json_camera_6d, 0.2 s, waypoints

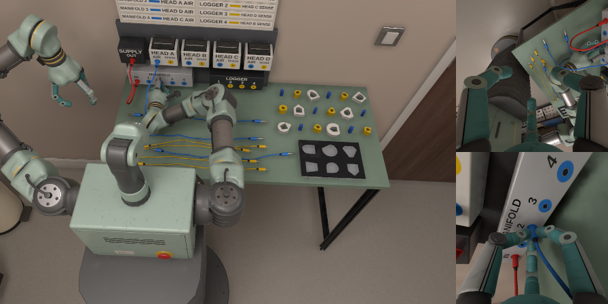R -279 -270 1457, -6 -68 73, -12 73 68, 7, tips 0 -10 145, 13 8 146, -8 5 146. L -451 -171 1103, 13 54 84, 3 -84 54, 74, tips 0 45 147, 39 -23 147, -39 -22 147. Base. Camera 2035, 5 -53 -85
{"right": {"position": [-0.279, -0.270, 1.457], "rotation": [0.991, 0.050, 0.125, -0.122, 0.727, 0.676], "gripper": 0.007, "thumb": [0.000, -0.010, 0.145], "index": [0.013, 0.008, 0.146], "middle": [-0.008, 0.005, 0.146]}, "left": {"position": [-0.451, -0.171, 1.103], "rotation": [-0.992, 0.047, 0.120, 0.025, -0.843, 0.537], "gripper": 0.074, "thumb": [0.000, 0.045, 0.147], "index": [0.039, -0.023, 0.147], "middle": [-0.039, -0.022, 0.147]}, "base": [0.000, 0.000, 0.000]}

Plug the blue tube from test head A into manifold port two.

{"right": {"position": [-0.279, -0.269, 1.457], "rotation": [0.991, 0.050, 0.125, -0.122, 0.728, 0.675], "gripper": 0.005, "thumb": [0.000, -0.010, 0.145], "index": [0.013, 0.008, 0.146], "middle": [-0.009, 0.005, 0.146]}, "left": {"position": [-0.451, -0.171, 1.103], "rotation": [-0.992, 0.046, 0.121, 0.026, -0.843, 0.537], "gripper": 0.075, "thumb": [0.000, 0.045, 0.147], "index": [0.040, -0.023, 0.147], "middle": [-0.039, -0.023, 0.147]}, "base": [0.000, 0.000, 0.000]}
